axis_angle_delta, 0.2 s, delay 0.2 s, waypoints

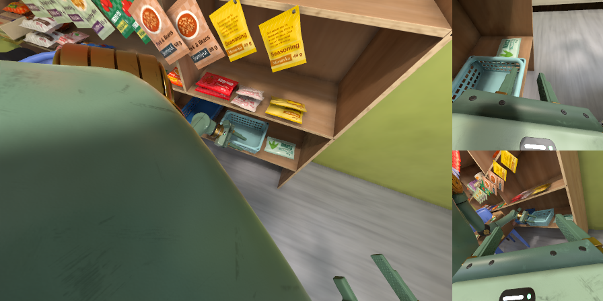R 458 -93 364, 9 99 -7, 95 -11 -28, 110. L 449 383 116, 72 -47 -51, -66 -70 -29, 42. Camera 241 61 725, 18 45 -87, 93 -37 0

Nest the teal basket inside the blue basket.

right position: 0.0 0.0 0.0
left position: 0.6 0.3 -0.5; rotation: 0.80 0.26 -0.54 0.7
